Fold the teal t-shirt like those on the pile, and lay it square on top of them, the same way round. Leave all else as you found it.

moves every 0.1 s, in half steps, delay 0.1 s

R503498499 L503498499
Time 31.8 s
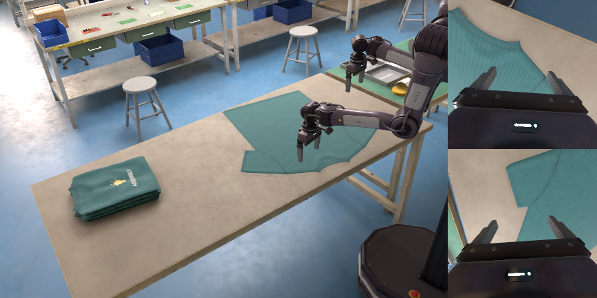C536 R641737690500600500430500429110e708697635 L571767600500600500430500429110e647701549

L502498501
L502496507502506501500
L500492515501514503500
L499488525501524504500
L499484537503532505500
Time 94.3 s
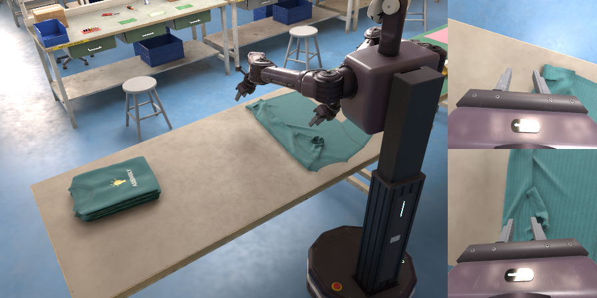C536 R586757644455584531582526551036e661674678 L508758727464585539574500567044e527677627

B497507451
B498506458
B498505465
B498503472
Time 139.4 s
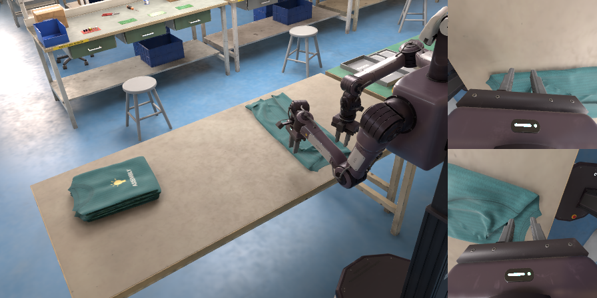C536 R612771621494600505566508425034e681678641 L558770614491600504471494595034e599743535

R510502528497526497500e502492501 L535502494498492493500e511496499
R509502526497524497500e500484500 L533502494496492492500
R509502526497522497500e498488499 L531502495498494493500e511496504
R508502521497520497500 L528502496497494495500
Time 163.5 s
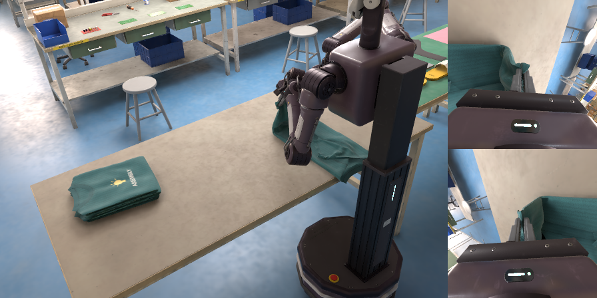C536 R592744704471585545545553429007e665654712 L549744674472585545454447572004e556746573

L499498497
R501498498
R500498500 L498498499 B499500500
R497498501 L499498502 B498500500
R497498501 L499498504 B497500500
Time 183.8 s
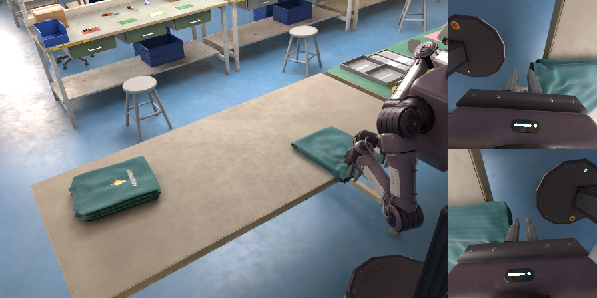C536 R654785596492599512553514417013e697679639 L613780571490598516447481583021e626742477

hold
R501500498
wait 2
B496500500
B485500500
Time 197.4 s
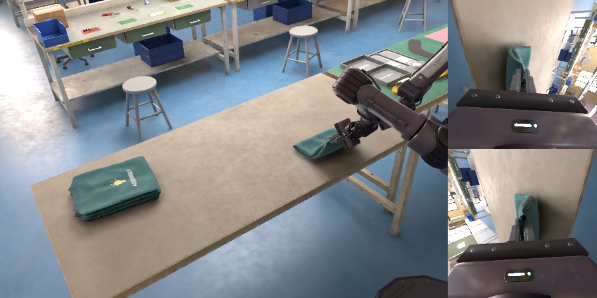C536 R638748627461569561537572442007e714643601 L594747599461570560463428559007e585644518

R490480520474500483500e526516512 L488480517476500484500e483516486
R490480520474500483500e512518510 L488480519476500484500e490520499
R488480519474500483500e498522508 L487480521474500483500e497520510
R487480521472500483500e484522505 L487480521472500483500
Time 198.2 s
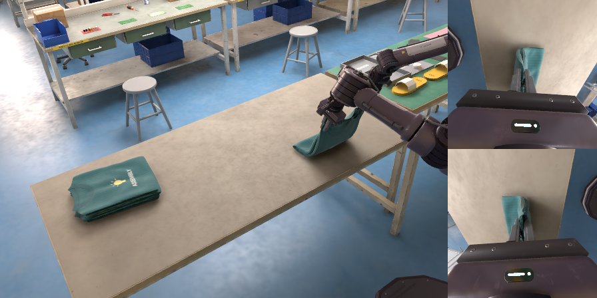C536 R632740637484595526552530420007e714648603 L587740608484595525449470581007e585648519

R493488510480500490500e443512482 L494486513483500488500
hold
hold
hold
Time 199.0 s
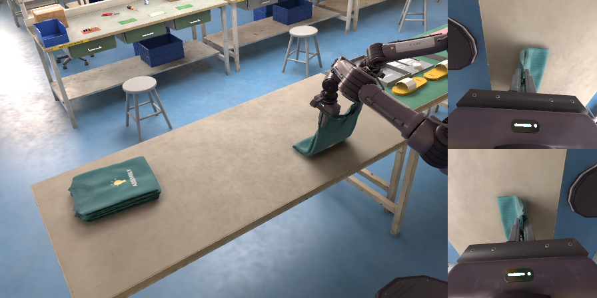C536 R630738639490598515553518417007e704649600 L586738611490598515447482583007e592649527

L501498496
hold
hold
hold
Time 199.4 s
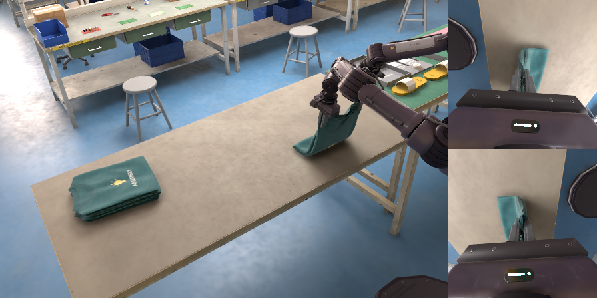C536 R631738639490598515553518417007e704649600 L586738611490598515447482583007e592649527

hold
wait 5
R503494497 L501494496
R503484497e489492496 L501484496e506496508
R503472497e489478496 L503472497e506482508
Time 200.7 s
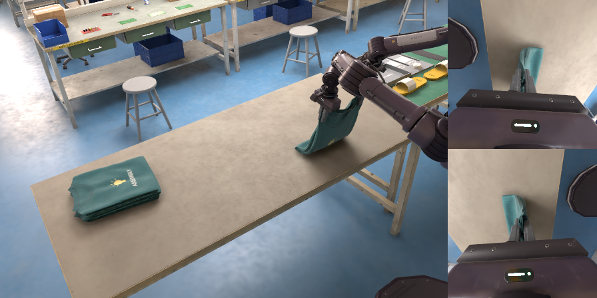C536 R631730639490598515553518417007e705642600 L586730611490598515447482583007e592642527

R501464496e488472498 L501464496e505470510
R501462498e488468498 L501462498e506468508
R503458499e489466496 L501458498e508466509
R503462497e490470499 L503462497e506470508
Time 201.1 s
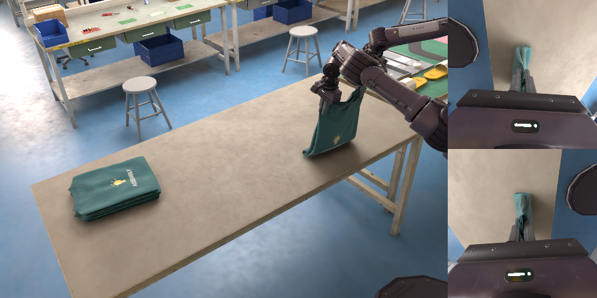C536 R630721639490598515553517417007e705633600 L586721611490598515447482583007e592633527

R504462495e490470499 L504462495e506468508
R503462497e488468498 L502462494e506468508
R503458499e489466496 L501458496e506468508
R501460496e488468498 L501460496e507470511
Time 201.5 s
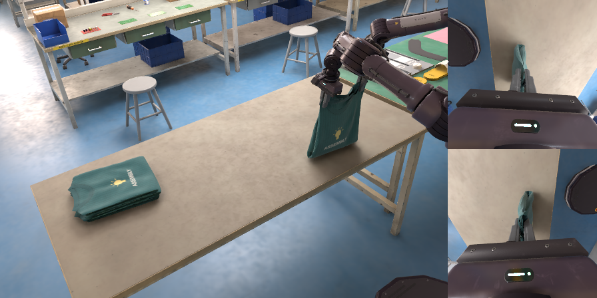C536 R631712639490598515553518417007e705623600 L586712611490598515447482583007e592623527

R501458496e488466498 L501458498e508466509
R503458497e488466498 L501458496e508464509
R503458497e490466497 L501458496e508466509
R503462497e490470499 L503462497e506470508
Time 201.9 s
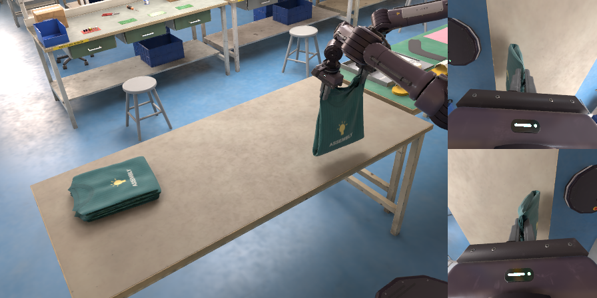C536 R630704639490598515553518417007e705616600 L586704611490598515447482583007e592616527

R503460497e488468498 L503460497e505468510
R503460497e488466498 L501460496e505466510
R503464497e488466498 L501464496e505468510
R503474497e488478498 L501474496e507478511
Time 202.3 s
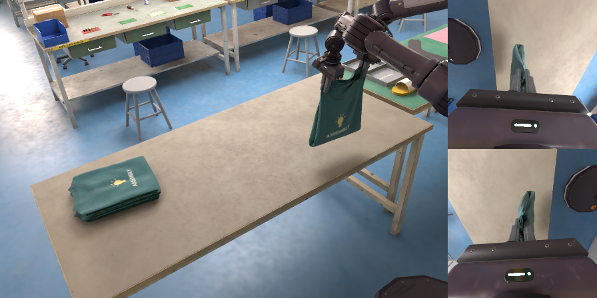C536 R630695639490598515553518417007e705607600 L586695611490598515447482583007e592607527

R503486497 L501486496e508490509
Le508502509
hold
hold
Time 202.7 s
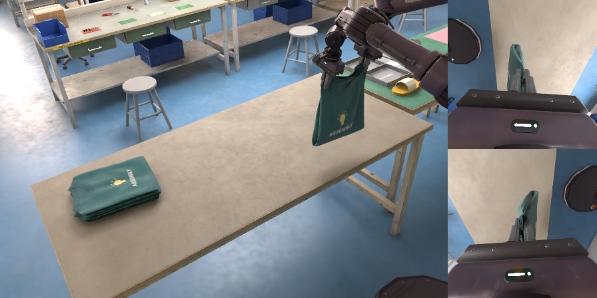C536 R630692639490598515553518417007e705603600 L586692611490598515447482583007e592603527

hold
hold
hold
hold
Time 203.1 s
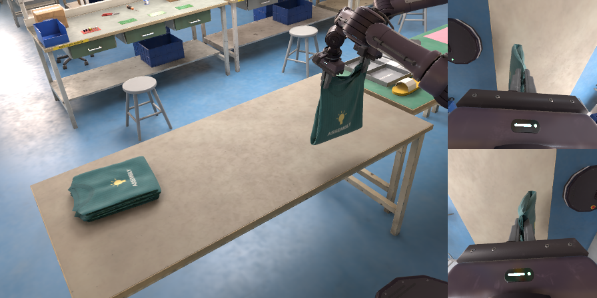C536 R630692639490598515553518417007e705603600 L586692611490598515447482583007e592603527

hold
hold
hold
hold
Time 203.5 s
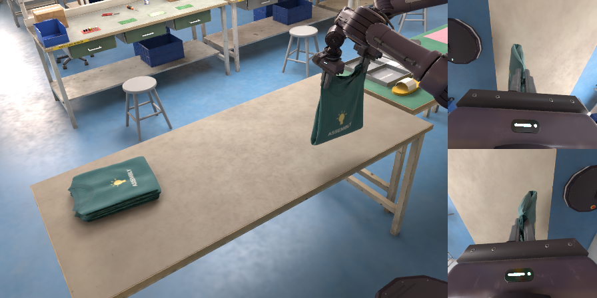C536 R630692639490598515553518417007e705603600 L586692611490598515447482583007e592603527

hold
hold
hold
hold
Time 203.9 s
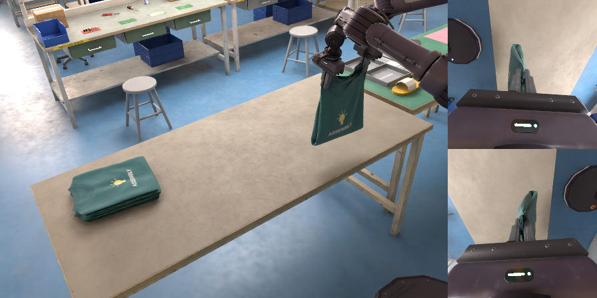C536 R630692639490598515553518417007e705603600 L586692611490598515447482583007e592603527

hold
hold
hold
hold
hold
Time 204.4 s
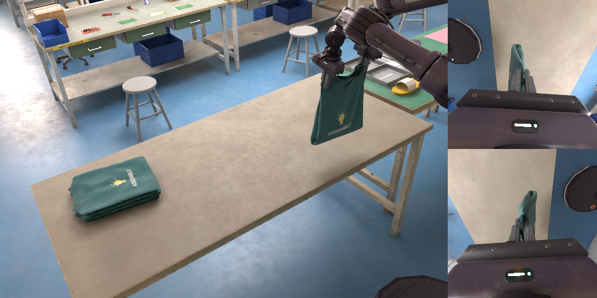C536 R630692639490598515553518417007e705603600 L586692611490598515447482583007e592603527

hold
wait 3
R511498497499496497500 L516498490498494499500
R521498498499492497500 L531498482499490497500
R527498500498488499500 L540498479499488497500
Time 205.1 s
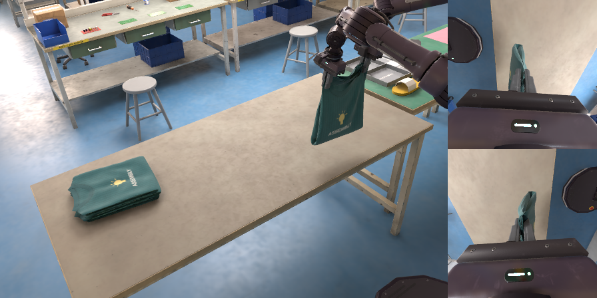C536 R632692639491599514555517418007e705603600 L588692610491599514445483582007e592603527

R532498499498486499500 L544498478498486499500
R534498498498486499500 L549498477498486499500
R536498499499484497500 L553498477499484497500
R535498500499482497500 L556498475498482499500
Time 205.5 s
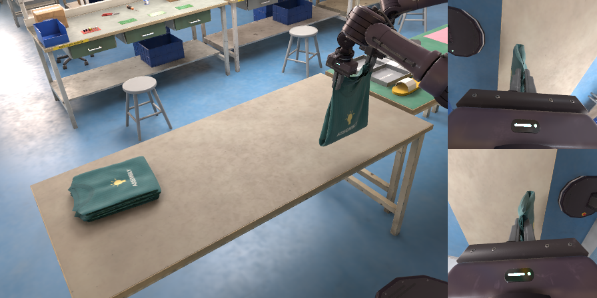C536 R638692640490599512563516424007e711602602 L597692606490599512437484576007e591603526

R536498499499482497500 L561500473496482499500
R539500497499482497500 L565498472497482497500
R542498498499480497500e531508509 L568498471499480497500e515498511
R543496497497478497500 L570498471499478497500e525486514
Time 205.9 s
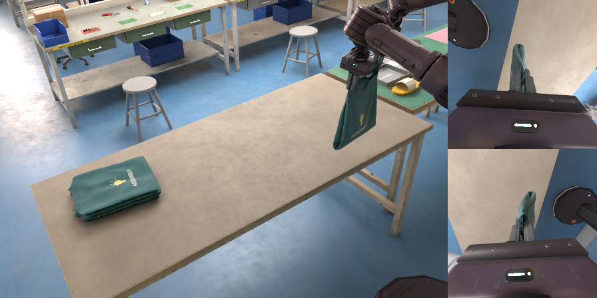C536 R647692641490599510575514435007e720601604 L612692600490599509425486565007e593602528

R544498495497478497500 L573498472497478497500e528488517
R543498497499478497500 L576498471497478497500e526492517
R541500496499478497500e530508505 L576498471499478497500e532488518
R540498493499478497500e531514508 L575498473499478497500e534490519
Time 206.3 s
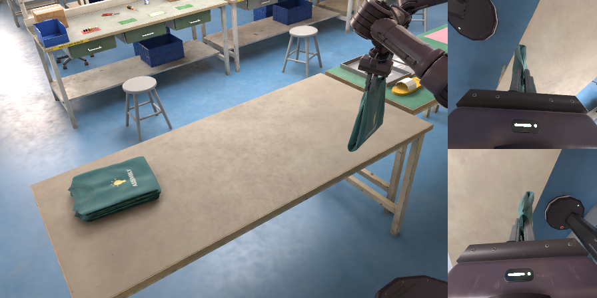C536 R656692640490599506585512448007e728601605 L629692595490599506415489551007e599599531

R542498492499478497500 L575498473499478497500e536492519
R540498492499476497500 L575498473499478497500e538490518
R538498491499478497500 L575498475499478496500e536498519
R535496490499478496500 L572498476499478496500e536502519
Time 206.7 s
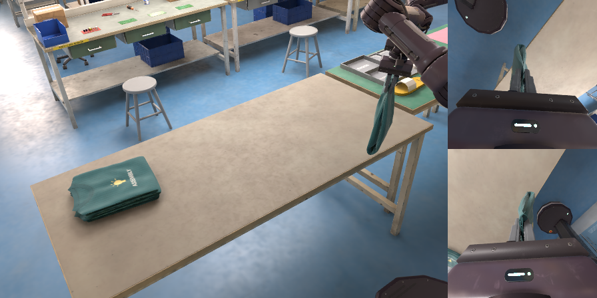C536 R664692640491599504592510462007e735601605 L644692591491600504408490538007e605597533

R535498490499480496500 L570500476499480497500e543494517
R532498491499480497500 L567498479499480497500e543494516
R532498491499482497500e521508500 L564498482499480496500
R531498489499482497500e520512502 L560498483499482496500
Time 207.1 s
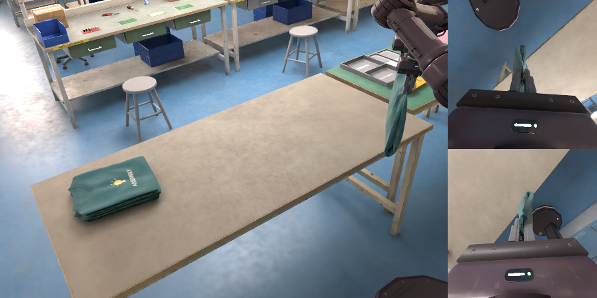C536 R672692639493600502597508476007e740600604 L659692587493600502403492523007e613596537

R526498489501482498500e518510501 L557498484499484497500
R522498490501484498500 L551498484501486498500
R522498490501486498500 L546498485501486498500
R520496489501488498500 L540498487501488498500
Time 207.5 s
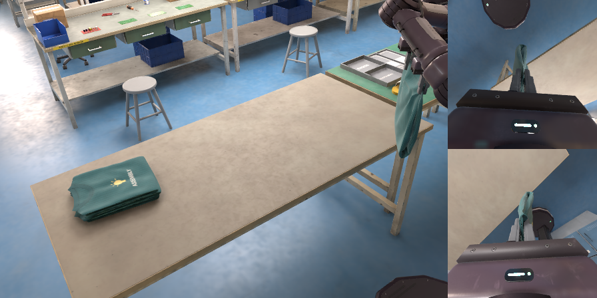C536 R678692637494600501599506489007e746601604 L672692584494600501401494512007e619598540

R516496490501490498500 L535498490501490498500
R510498495 L519500491
L506500495
R499498496
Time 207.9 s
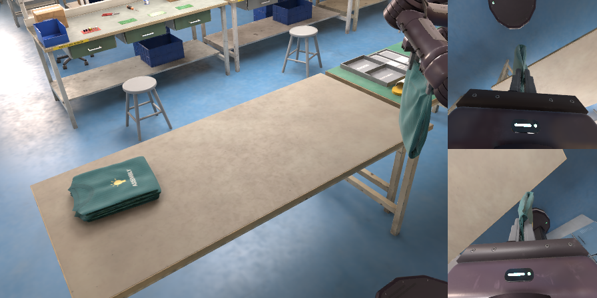C536 R681692636494600501600506494007e749601604 L678692583495600500400495506007e623599542

hold
hold
hold
R500496494500498500500 L500496494
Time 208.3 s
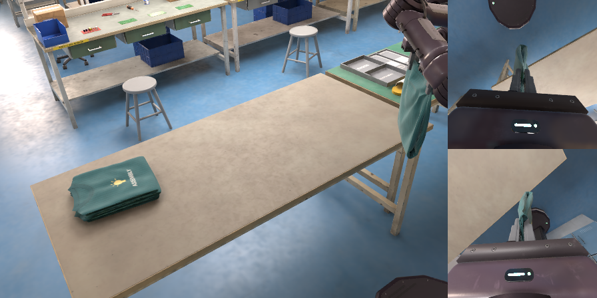C536 R681692636495600501600505494007e749601604 L678692583495600500400495506007e623599542

L500496492
L500496494
hold
hold
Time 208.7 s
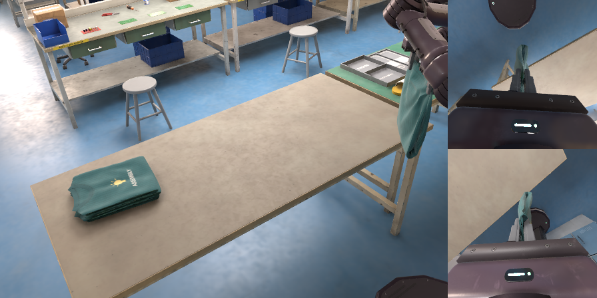C536 R681692636494600500600506495007e749601604 L678692583495600500400495506007e623599542

hold
hold
hold
hold
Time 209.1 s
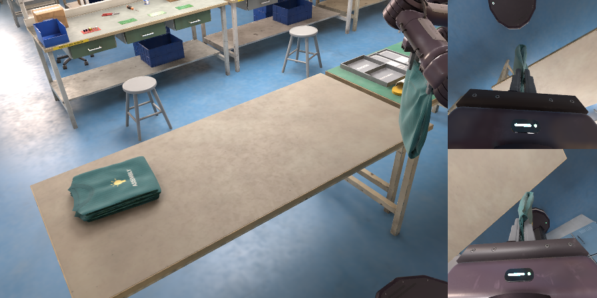C536 R681692636495600500600505495007e749601604 L678692583495600500400495506007e623599542

hold
hold
hold
hold
B501501500
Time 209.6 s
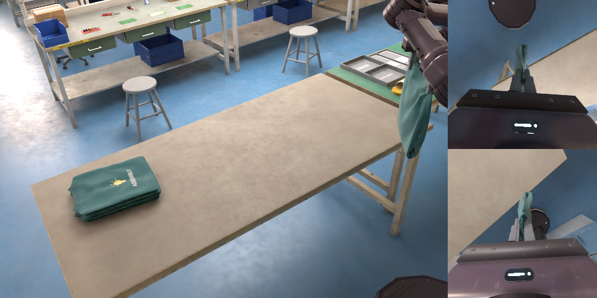C536 R681692636495600500600505495007e749601604 L678692583495600500400495506007e623599542

B504504502
B507507503
B511510504
B514513505
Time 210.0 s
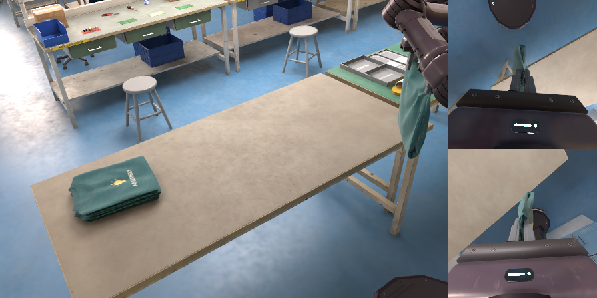C536 R679692636494600500600506495007e746601604 L676692583495600500400495505007e621599542

B518515507
B521518508
B523521509
B526524510
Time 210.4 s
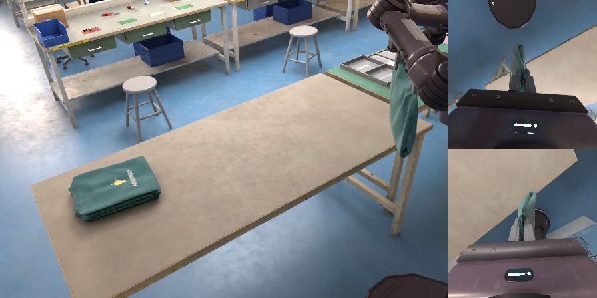C536 R665692639495600500600505497007e734601608 L664692586495600500400495503007e610599543

B529526512
B531529513
B534532513
B537534514
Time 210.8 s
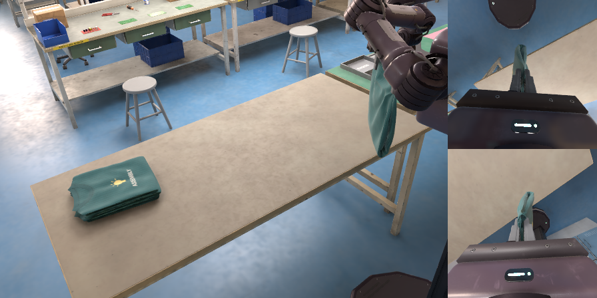C536 R641692642494600500600506501007e707601615 L641692589495600500400495499007e586599544

B538535515
B540537516
B542539517
B544541518
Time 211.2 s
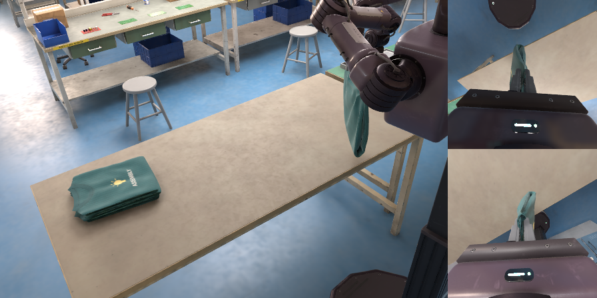C536 R615692645495600500600505505007e686601619 L617692592495600500400495495007e567599545

B545542518
B547543518
B548544519
B548545519
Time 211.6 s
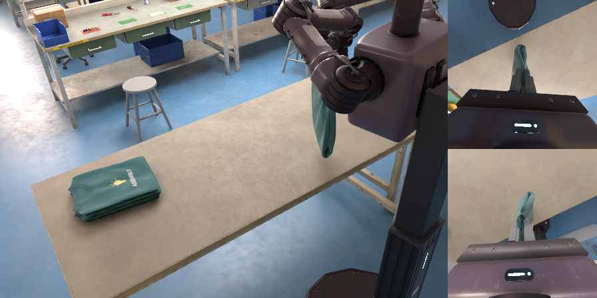C536 R580692646495600500599505510007e652601625 L586692593495600500401495490007e538599544

B549545519
B549546519
B549546520
B549546520
